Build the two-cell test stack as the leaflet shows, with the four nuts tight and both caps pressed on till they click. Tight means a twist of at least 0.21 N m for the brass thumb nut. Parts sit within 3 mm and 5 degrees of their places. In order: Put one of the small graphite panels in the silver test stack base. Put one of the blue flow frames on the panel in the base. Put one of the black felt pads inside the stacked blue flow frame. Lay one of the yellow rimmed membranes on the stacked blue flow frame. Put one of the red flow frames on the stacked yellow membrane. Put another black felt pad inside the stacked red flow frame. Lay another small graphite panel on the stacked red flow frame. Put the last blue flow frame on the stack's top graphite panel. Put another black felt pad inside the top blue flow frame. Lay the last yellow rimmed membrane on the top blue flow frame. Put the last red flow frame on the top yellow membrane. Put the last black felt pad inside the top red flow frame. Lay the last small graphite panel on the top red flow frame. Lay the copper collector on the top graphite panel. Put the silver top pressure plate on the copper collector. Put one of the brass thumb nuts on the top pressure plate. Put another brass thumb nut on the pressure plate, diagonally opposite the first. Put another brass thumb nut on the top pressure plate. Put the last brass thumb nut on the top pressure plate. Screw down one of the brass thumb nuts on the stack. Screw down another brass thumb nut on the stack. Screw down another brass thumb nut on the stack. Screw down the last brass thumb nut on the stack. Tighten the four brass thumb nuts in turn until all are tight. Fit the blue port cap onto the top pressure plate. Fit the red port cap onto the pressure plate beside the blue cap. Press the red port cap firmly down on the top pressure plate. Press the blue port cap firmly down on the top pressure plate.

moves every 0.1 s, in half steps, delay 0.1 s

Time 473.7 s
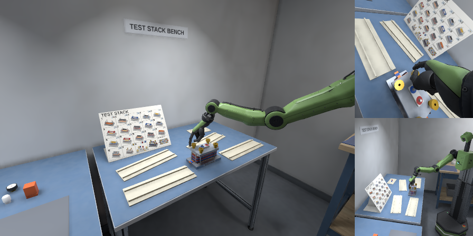C519 R539607452526595484419530550000t533578594i534616618m505540564r490537559e614558422

R528502524500518500500i495494503
R524496523500516500500i497496502
R510486518500510500500i496495502
R502474510i498497501
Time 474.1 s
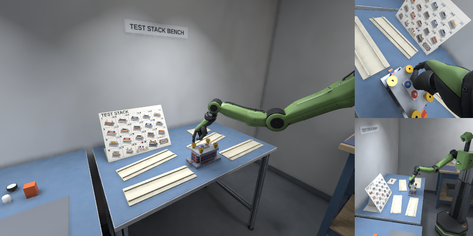C519 R543606457523596482424530558000t533578594i530612620m505540564r490537559e617561424

R505470503500502500500
R527474502500510500500i500499501
R556484503500522500500
R569498504500526500500
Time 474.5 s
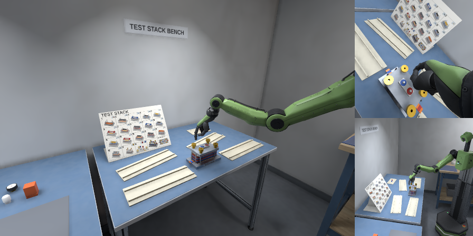C519 R548601458521596480429529565000t533578594i528610622m505540564r490537559e622565425

R565510505500526498500
R540522503500516498500
R513526503500506498500
R502526501
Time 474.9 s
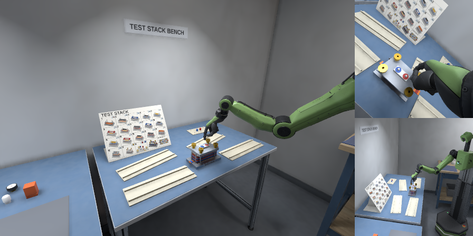C519 R557604458519595477438530573000t533578594i529610622m505540564r490537559e629572425

R501522504500502500500
R503512514500506500500
R508504525500514500500
R519500526500520500500
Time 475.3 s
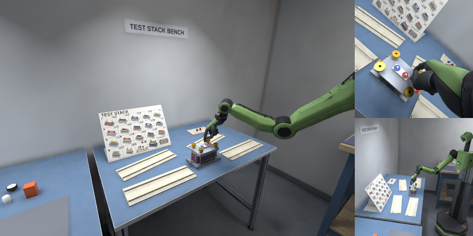C519 R558607461518595476442530576000t533578594i530610622m505540564r490537559e630572426

R532500523500524500500i499501499
R540500513500522500500i497500500
R543500498500514498500i496497501
R524498482500500500500i497495502
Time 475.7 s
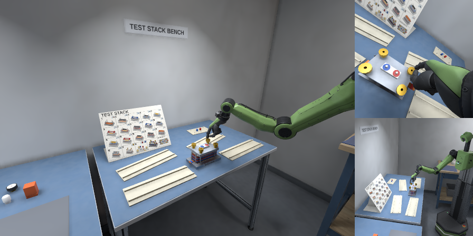C519 R565608463515595474453530583000t533578594i529613620m505540564r490537559e635574428

R504498472500488500500i499496501
R481502472500480498500i500498501
R466502477500476500500
R455500484500478500500i505501500
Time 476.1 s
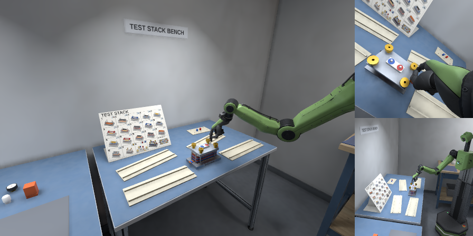C519 R565607460518595476445530578000t533578594i518607622m505540564r490537559e635575426

R449500492498482500500i510503499
R452502499499492502500i514504499
R463502507500502502500i518510497
R482502512499510502500i518512497
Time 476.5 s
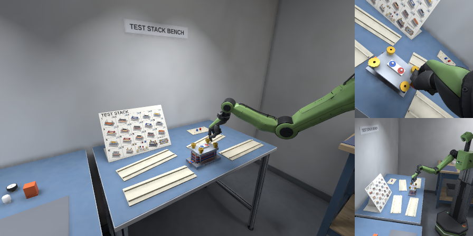C519 R562607462518595476445531578000t533578594i517593625m505540564r490537559e631572427

R499502515500516502500i517517496
R510504506500514502500i515517496
R515502494500510502500i514517495
R512502481500498500500i512514494
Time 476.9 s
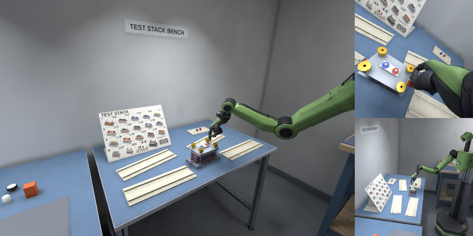C519 R565607463514595474454530583000t533578594i532605623m505540564r490537559e635575428

R500500473500486500500i511513493
R479498470500478500500i509511493
R458498469500472500500i508508495
R445498476500474502500i509506496
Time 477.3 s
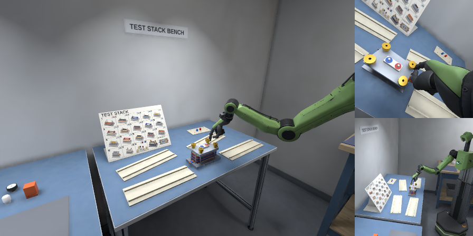C519 R566608461518595475446531579000t533578594i526617619m505540564r490537559e635575426

R439498486500480502500i512505496
R450498495499492504500i515503497
R470498503499504504500i518500499
R510500506500516500500i511495501
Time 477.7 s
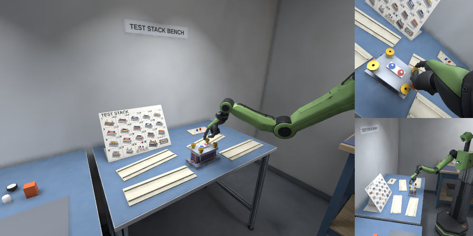C519 R559608462518595475445530578000t533578594i536621615m505540564r490537559e630572427

R538498514500522500500i496492504
R535492516500518502500
R518486516500512500500i490491506
R504476507500508500500i493493504
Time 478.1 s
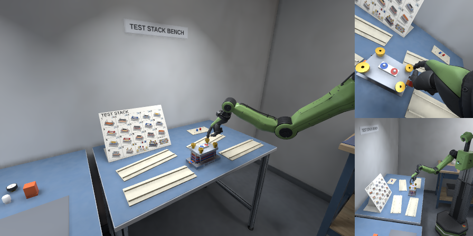C519 R565606465514595474455530584000t533578594i533614619m505540564r490537559e634573429

R497470497500502500500
R502474473500488500500
R506484447500476500500
R508494437500470500500
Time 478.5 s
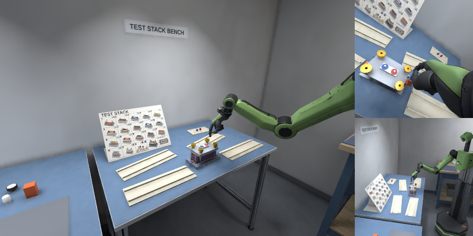C519 R565601460515596475450529581000t533578594i528610621m505540564r490537559e634575427

R505498435500470498500
R505506435500468498500
R505512441500470500500
R502520467500482500500
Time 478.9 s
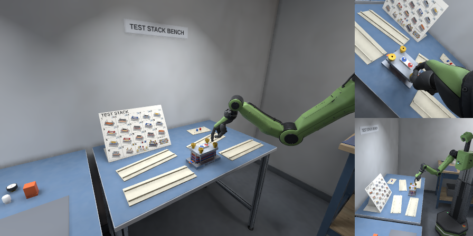C519 R567602447521596479432529567000t533578594i528610621m505540564r490537559e637580419

R501526487
R501526498
R500522502500502500500
R499512515500508500500
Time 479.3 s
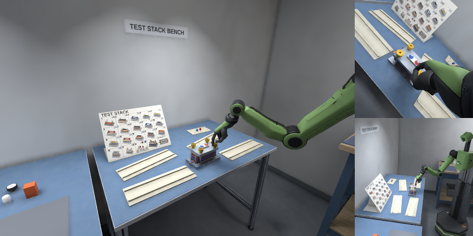C519 R567607446521595479431530566000t533578594i528610621m505540564r490537559e639581418

R504502524500516500500
R515498527500522500500
R529500528500526500500
R541500519500524500500i497498501
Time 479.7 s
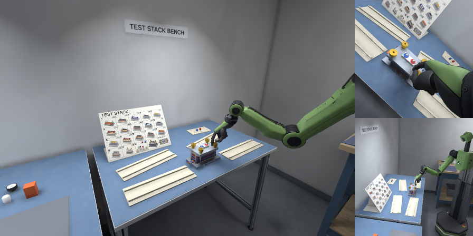C519 R569607450518596477440530575000t533578594i535616618m505540564r490537559e640581421

R545500506500518498500i495496502
R531500484500502498500i494491504
R510498471500488500500i496493503
R487500470500478500500i499498501
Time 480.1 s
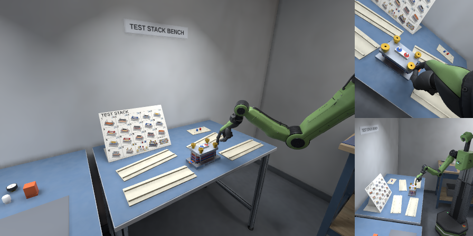C519 R575607448518595476442530576000t533578594i527609621m505540564r490537559e645584420

R470502476500474500500
R460500489500476500500i503504499
R460500497500484500500i504505498
R469500501500492500500i504509497
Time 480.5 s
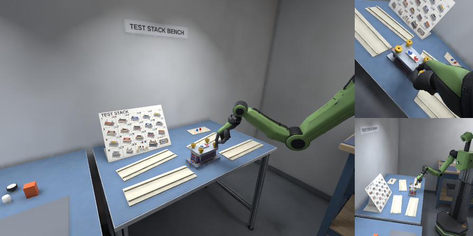C519 R569607445521595479431530566000t533578594i527607623m505540564r490537559e640582418

hold
R500498502i501501499
hold
Ri499499500
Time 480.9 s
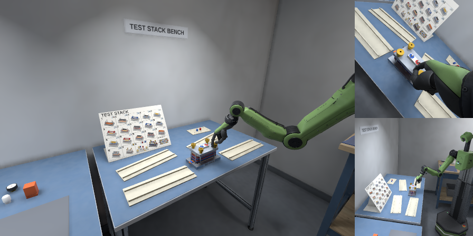C519 R568607446522595480431530565000t533578594i529610621m505540564r490537559e639581418

hold
R499502506500506500500
R500500518500512500500
R508498527500520500500
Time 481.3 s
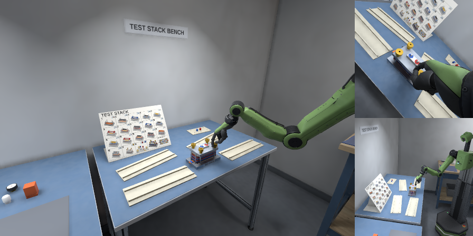C519 R567607447521595478433530568000t533578594i529610621m505540564r490537559e638581419

R523498527500526500500
R536500522500526500500i497500501
R544500512500522500500i494498502
R543500498500510498500i492494504
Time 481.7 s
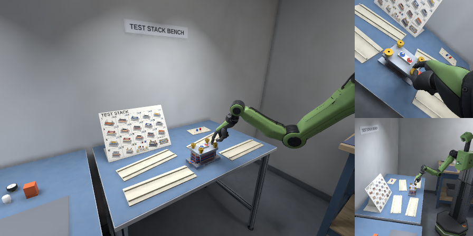C519 R571607451516596476445529578000t533578594i535620617m505540564r490537559e642582421

R528502479500494498500i492491505
R501500469500482500500i495493503
R477500471500474500500i499497501
R463500482500474500500i502498500
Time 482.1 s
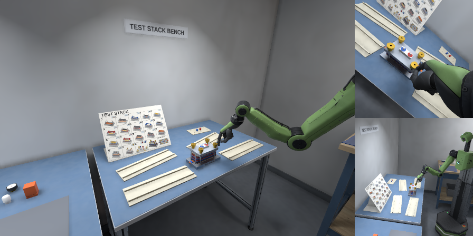C519 R574607446519595478438530572000t533578594i519608622m505540564r490537559e644584419

R456500490498480500500i510500500
R459500501500492500500i508503499
R474502519500506500500i505506498
R503502528500518500500i502505498
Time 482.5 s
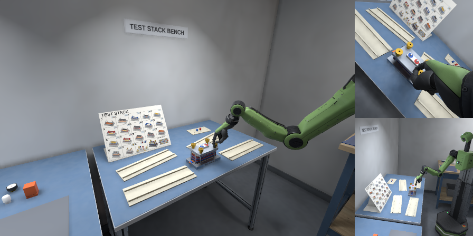C519 R567608447521595478434530568000t533578594i530606623m505540564r490537559e638581419

R525498529500526500500i500504498
R538498522500526500500i496505498
R545498516502522500500i490504499
R545498508502512500500i485501501
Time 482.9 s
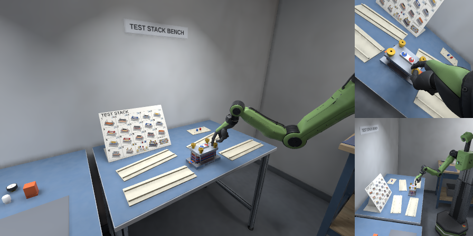C519 R570608449517595475443530577000t533578594i543617616m505540564r490537559e641582420

R538498495502500500500i482494505
R523496482501488498500i482487508
R502498475500480498500i487480511
R484500477500480498500i487475514
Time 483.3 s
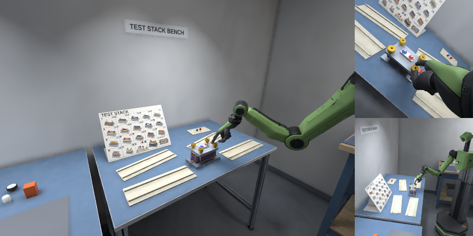C519 R571607447519596478436529571000t533578594i529631610m505540564r490537559e642583419

R478500485500484498500i492472514
R480500494i495473513
R491502506500506498500i501473511
R508502515498518500500i503475509
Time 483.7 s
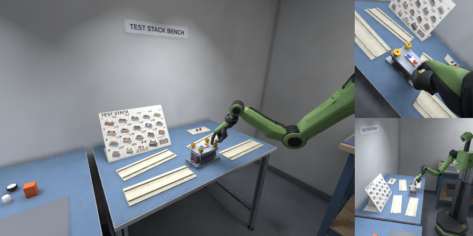C519 R567607448520596479434529569000t533578594i520617618m505540564r490537559e638581419

R527504518500524498500i503479507
R540504513500524498500i500479506
R548504505499520496500i496479506
R548504493
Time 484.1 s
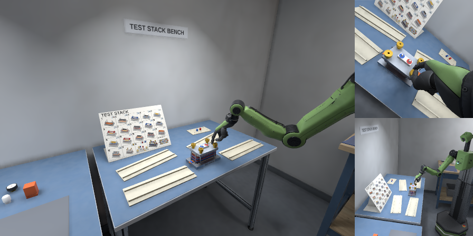C519 R570607451516596476444528577000t533578594i534616619m505540564r490537559e642582421

R538504479499498496500i492477507
R517502467499484496500i494475507
R482498467500474498500i500502499
R462502480500474498500i502511498
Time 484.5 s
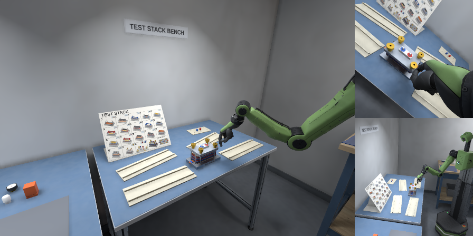C519 R574607446519596478437530572000t533578594i525593626m505540564r490537559e643584418

R460504495500482500500i503513497
R474500510500496500500i503511497
R495496524500512500500
R506498525500518500500i501503499
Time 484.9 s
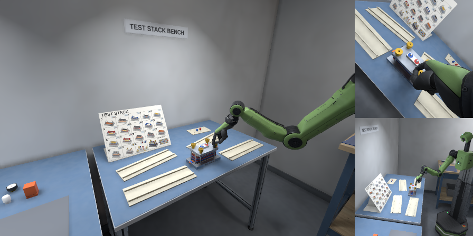C519 R568607447521595478434530569000t533578594i531606623m505540564r490537559e639581419

Ri498504499
R505500513i495505498
Ri494505498
hold
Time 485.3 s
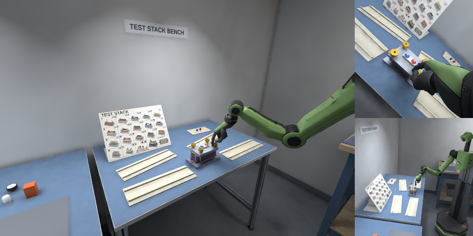C519 R568607448520595477436530571000t533578594i533607622m505540564r490537559e639581420

R516500515500510500500i493505498
R530500524500522500500i492504499
R536496531502528500500
R533488535502526500500i485503500
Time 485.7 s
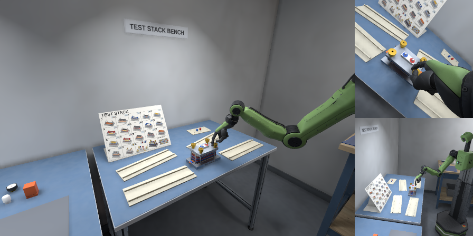C519 R569607448517595475442530576000t533578594i541612619m505540564r490537559e640582420

R529480536502520500500i481501501
R525470529i480497503
R500470500500496500500i497495502
R466478471500472498500i505496501
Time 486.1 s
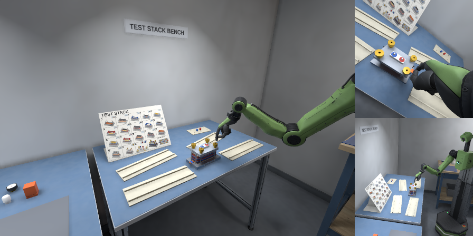C519 R573602453516595475447530579000t533578594i522613620m505540564r490537559e640580423

R446488455500458500500i506497501
R442494456500454500500
R443498458500454500500i502500500
R440500457500456500500
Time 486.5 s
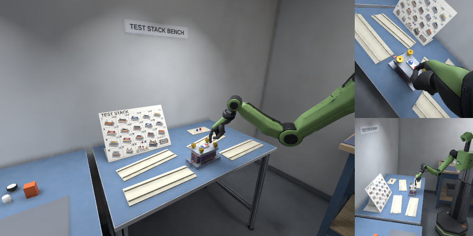C519 R561600444524595482424530557000t533578594i528610621m505540564r490537559e631577417

R438504455500458500500
R436508454500460502500
R450514464500470502500
R478522485
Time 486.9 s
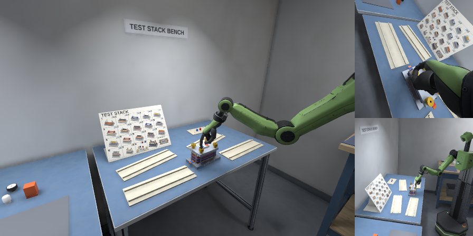C519 R548602435528595490411530533000t533578594i529610621m505540564r490537559e622572412

R498526499
R504526501
R498516509500506500500
R492506520500510500500
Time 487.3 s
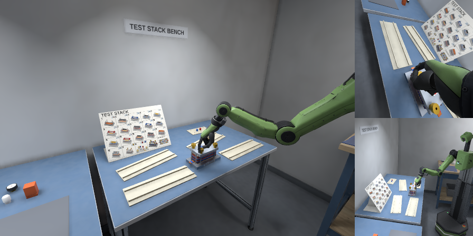C519 R548607436528595489411530534000t533578594i529610621m505540564r490537559e623572412

R497500530500516500500
R511500537500520500500
R524500533500520500500i499499501
R534500523500518500500
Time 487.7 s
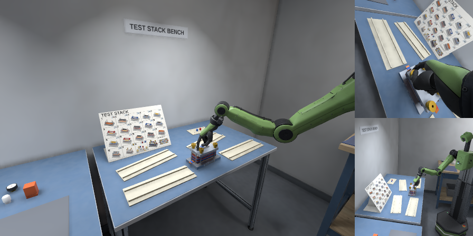C519 R548607442527595486416530545000t533578594i531614619m505540564r490537559e624572415

R534502504i497496502
R523500484500498500500i499497501
R507500470500486500500i500499500
R489500463500478500500
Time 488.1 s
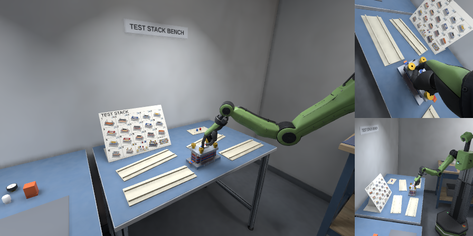C519 R554607441526595486416530545000t533578594i524611621m505540564r490537559e628576414

R475500463500478500500i503499500
R463500464498480500500i508500500
R456500471i513502500
R457500485498494500500i516506499
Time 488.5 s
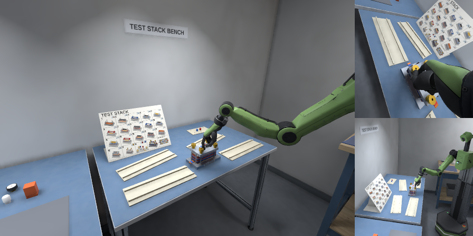C519 R551607439528595488413530538000t533578594i514596624m505540564r490537559e625573413

R467502500498504500500i517511498
R482502512499512502500i517518496
R497502515500514502500i516521495
R511502510500512500500i514523494
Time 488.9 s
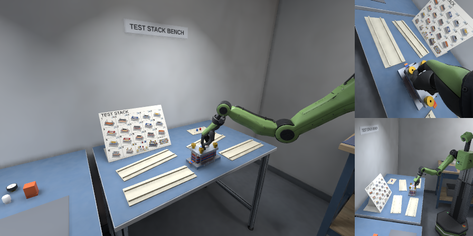C519 R550607443526596486417530546000t533578594i526597625m505540564r490537559e625572416

R517502494i514517493
R517500477500496500500i511513493
R506498466500486500500i510511493
R490498457500476500500i508506495
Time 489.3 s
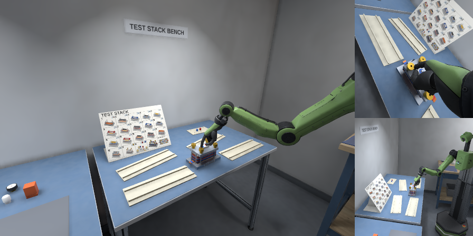C519 R554608442526595486417530546000t533578594i534620616m505540564r490537559e628576415

R473498455500474500500i507500499
R461496456498476500500i508495502
R464496471i504488507
R476496504500500502500i494490506
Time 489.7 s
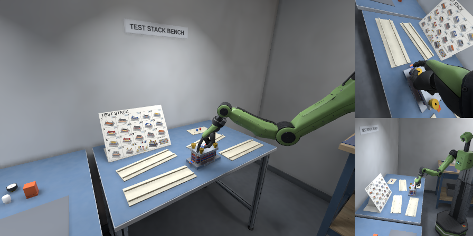C519 R548607436528595489411530535000t533578594i539620616m505540564r490537559e623573412

R492500529500512502500i492492505
R507502539500520502500i492493504
R521502530500520500500i495496502
R530500513500516500500
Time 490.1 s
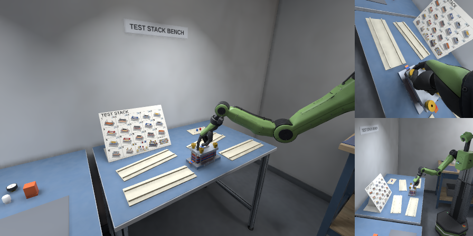C519 R549607442526595486416530545000t533578594i531612620m505540564r490537559e624572415

R531498499i497497501
R523500484500498500500i498496501
R508500471500486498500i499499500
R489500463500478498500i501499500
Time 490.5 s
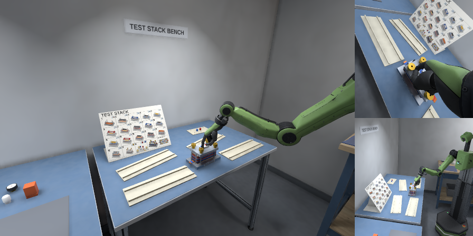C519 R554607441526595486416530545000t533578594i524609621m505540564r490537559e628576414

R473500463500476500500i503500500
R459500466500480500500i508503499
R456502480i509507499
R463502511500502500500i508512498
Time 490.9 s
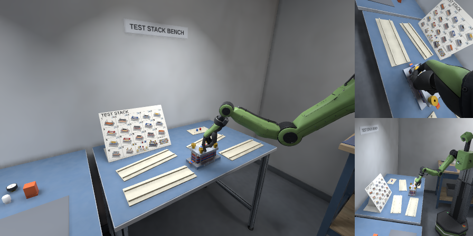C519 R549607436528595489411530535000t533578594i527599624m505540564r490537559e624573412

R490504535500516500500i506508498
R521500544500524500500i505508497
R530496538500522500500i503507497
R519488528500516500500i496503499
